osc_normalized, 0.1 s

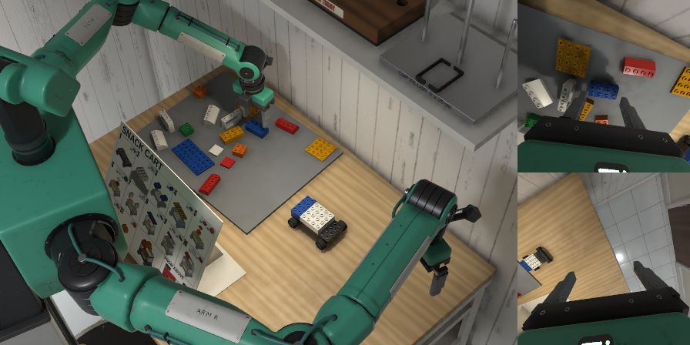R 655 -412 321, 0 0 -100, 0 -100 0, 110. L 628 334 68, 0 0 -100, 44 -90 0, 63. Base. Camera 116 -1002 1580, 22 59 -78, 90 -42 -6

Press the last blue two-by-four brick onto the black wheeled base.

[0.000, 0.000, 0.000, 0.000, 0.000, 0.000, -1.00, 0.000, 0.000, 0.000, 0.000, 0.000, 0.000, -0.14, 0.000, 0.000, 0.000]
